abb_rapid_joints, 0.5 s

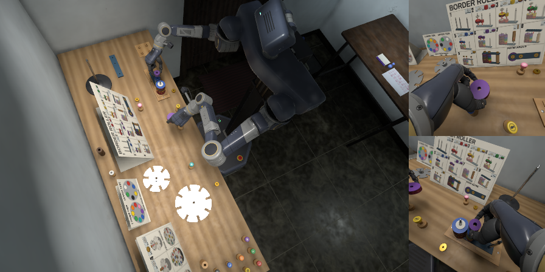R joints -72 -49 95 96 85 -72 -18, 383 -377 145, -5 42 -91, 99 12 0, 16, tips 15 26 125, 15 69 125, 7 45 64, -10 42 57, -22 41 52. L joints 2 70 -111 100 22 -85 145, 411 -91 121, 15 -39 -91, -93 -38 0, 33, tips 15 -14 124, 15 -79 125, 6 -45 63, -10 -43 56, -22 -41 51. Torso joints 650. Base. Camera 656 430 1393, -26 -26 -93, -89 44 13
T_ROB_R: MoveAbsJ [-72.4,-49.2,95.5,95.9,84.8,-71.7,-18.4], vmax, fine, tool0;
T_ROB_R: g_MoveTo 15.7;
T_ROB_R: Set_thumb [15.2,25.9,124.6];
T_ROB_R: Set_index [15.2,68.5,125.3];
T_ROB_R: Set_middle [6.6,44.6,64.1];
T_ROB_R: Set_ring [-10.4,41.8,57.4];
T_ROB_R: Set_little [-21.5,40.9,52.3];
T_ROB_L: MoveAbsJ [1.6,69.9,-110.7,100.4,22.5,-84.6,144.5], vmax, fine, tool0;
T_ROB_L: g_MoveTo 32.8;
T_ROB_L: Set_thumb [14.9,-13.9,124.0];
T_ROB_L: Set_index [15.1,-78.9,125.3];
T_ROB_L: Set_middle [6.1,-44.5,63.1];
T_ROB_L: Set_ring [-9.9,-42.8,55.8];
T_ROB_L: Set_little [-21.7,-41.3,50.6];
Set_torso [650.5];
Set_base [0.0,0.0,0.0];

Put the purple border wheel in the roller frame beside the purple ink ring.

T_ROB_R: MoveAbsJ [-71.8,-48.0,94.2,94.9,84.1,-70.8,-20.0], vmax, fine, tool0;
T_ROB_R: g_MoveTo 0.7;
T_ROB_R: Set_thumb [16.0,32.6,123.4];
T_ROB_R: Set_index [15.9,62.1,124.1];
T_ROB_R: Set_ring [-10.6,42.1,57.1];
T_ROB_R: Set_little [-21.0,40.8,52.2];
T_ROB_L: g_MoveTo 17.5;
T_ROB_L: Set_thumb [15.7,-23.3,123.1];
T_ROB_L: Set_index [16.1,-70.6,124.6];
T_ROB_L: Set_middle [6.1,-44.6,63.1];
T_ROB_L: Set_ring [-10.0,-43.0,55.8];
T_ROB_L: Set_little [-21.0,-40.5,51.2];
